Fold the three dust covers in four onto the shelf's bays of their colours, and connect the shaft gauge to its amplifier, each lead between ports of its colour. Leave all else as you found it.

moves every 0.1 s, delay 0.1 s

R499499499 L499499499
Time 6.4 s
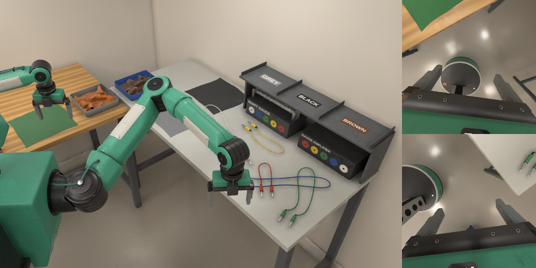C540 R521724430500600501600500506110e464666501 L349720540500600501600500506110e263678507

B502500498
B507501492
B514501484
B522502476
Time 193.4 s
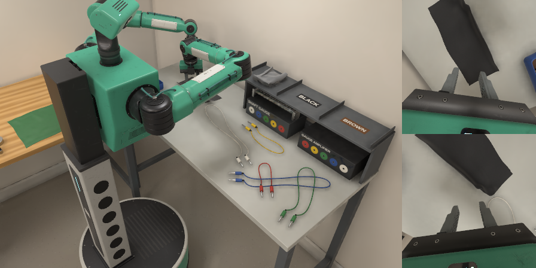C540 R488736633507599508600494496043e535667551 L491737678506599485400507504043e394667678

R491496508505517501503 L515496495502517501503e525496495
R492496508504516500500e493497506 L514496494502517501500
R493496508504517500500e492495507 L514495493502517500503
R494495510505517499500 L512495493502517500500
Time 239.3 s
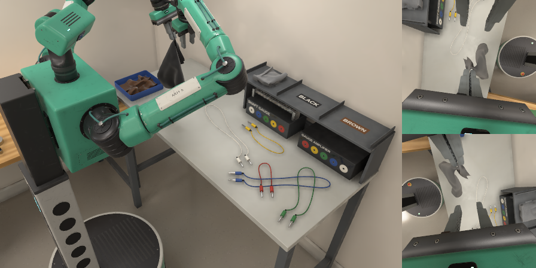C540 R485655576501595530576480561032e520633478 L472657595530595495424521439002e372622635

hold
hold
hold
hold
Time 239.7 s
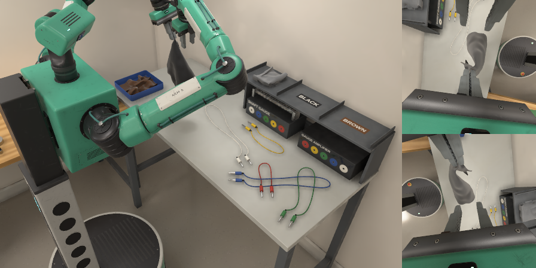C540 R485655576501595530576480561032e520633478 L472657595530595495424521439002e372622635

hold
hold
R501499496501499502503
R504498492501499506507 L499499500
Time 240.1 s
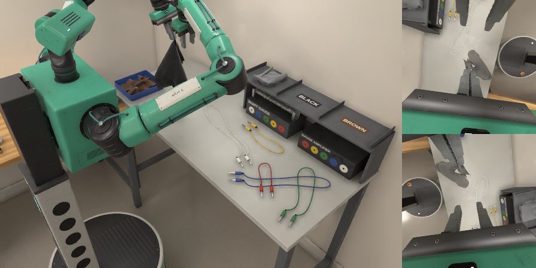C540 R485655576501595530576480561032e520633478 L472657595530595495424521439002e372622635

R508497485501498510500 L499499500
R511496481502497514505 L498499500
R512497479502497516500 L498499500500498500500
R511498480503497515503 L498500500500496501500
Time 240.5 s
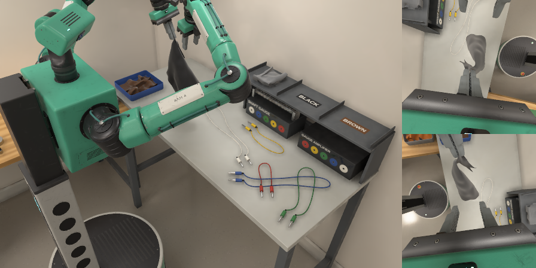C540 R488655571487594531577489563044e524639471 L471657595530595495424521439002e371622636

R509502483504497512500 L497500500499492502500
R508507487505497510500e508521479 L497501500498488503500
R506510490506498508500 L498501499498485503500
R506512491507499507504 L499501499498483503500
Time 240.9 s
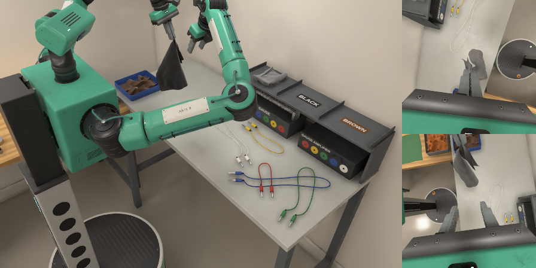C540 R493656564469588535575500567047e528648462 L471658596528596496431518430002e371621635

R506512492507499506500 L498501498497483503500
R506512492507499506500 L498502499497482504500e504492493
R505512493507499507500 L498502499497482504500
R505512492507499507504 L498501499498482504500
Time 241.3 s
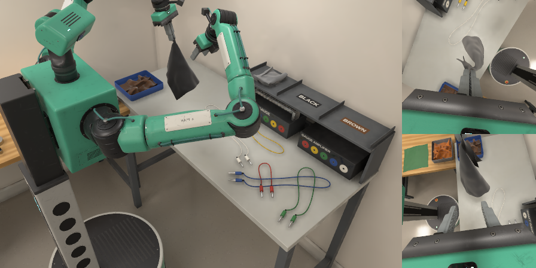C540 R496661561460581543573501568051e530657453 L471659595524597499450512414002e373618633

R506512492507499506500 L498501498498482504500
R506512492507499506500 L498501499498483504500
R506512492507499506500 L497501499497482503500
R506512492507499506504 L497501499497482503500e504493494
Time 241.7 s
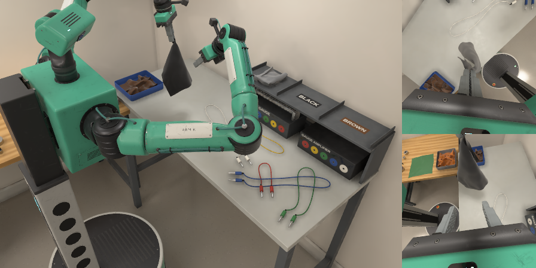C540 R499666558451571550572501569055e531667445 L470660595518598501473506404002e375615630

R505512493507499506500 L497502499498483503500
R505512493507499506500 L498502498498483503500
R504512494507499507500 L498502499498482503500
R502512497506499507500 L498501500498482502500
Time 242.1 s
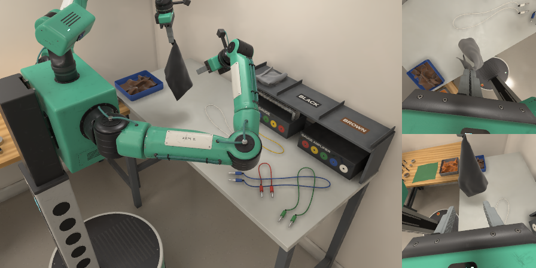C540 R502672555444561556571500571059e530675438 L470661595514599502499502400002e376612628

R498512500506499507500e498514493 L498502500499482501500
R496512502506499506500 L498502500500482501500e503493493
R496512503506499506500 L498502500500482501500
R497512503507499506500 L499501499500482500500
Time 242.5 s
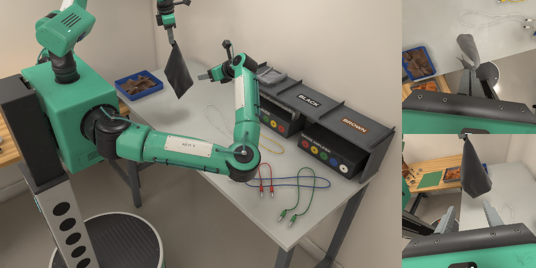C540 R502677554437550560569501572059e529682433 L470662595511599503525500403002e376610625

R496514503507499507500 L499503500499482500500
R496512503506499507500 L499503500499482500500e502493493
R496512503506499507500 L498503500500481500500
R496512503506499506500 L498502499500481500500
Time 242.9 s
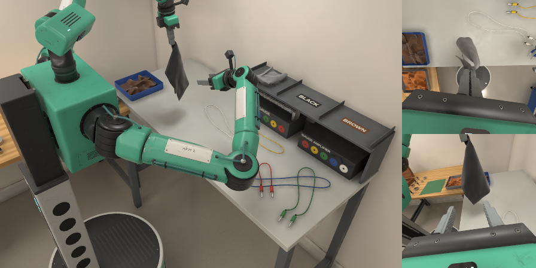C540 R501683556432537563568501573059e528689432 L470663595509599504550499413002e377607623

R496513503506499506500 L498502499500482500500
R496512503506499506500 L498502500500482500500
R496513503506499507500 L498502501500482500500
R496512502506500507500 L499502500500482500500e504494492
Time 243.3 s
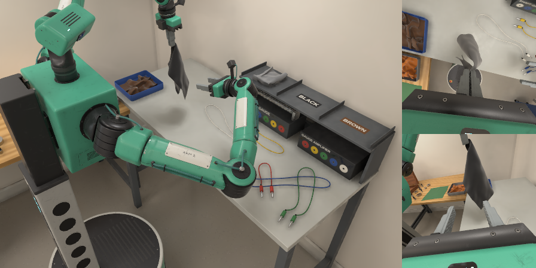C540 R500688557428525564566501575059e526697431 L470665594507599507571499430002e377604620

R497511502506500506500 L499502500500483500500
R497510502506499505500e493525504 L498502499500484500500
R497508502505499504500e494522506 L498501500500488500500
R497506502503499503500e495518505 L498500501500492500500
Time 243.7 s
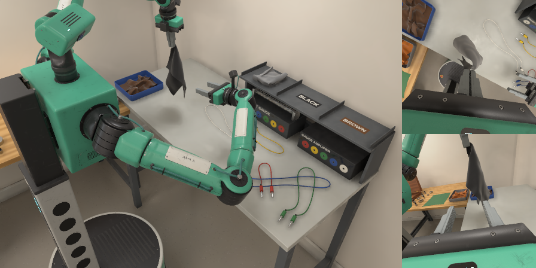C540 R499693558425512565566500575059e523706431 L470666594505600508587499450002e378602617

R498502501e497510504 L498499500500496500500
hold
hold
hold
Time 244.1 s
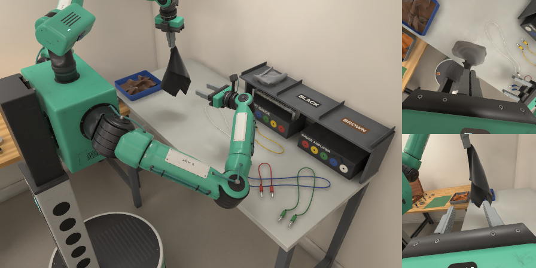C540 R499695558424508565565500576059e522710432 L470666594505600508590500456002e378601616

hold
hold
R498499500 L498500501
R498499501
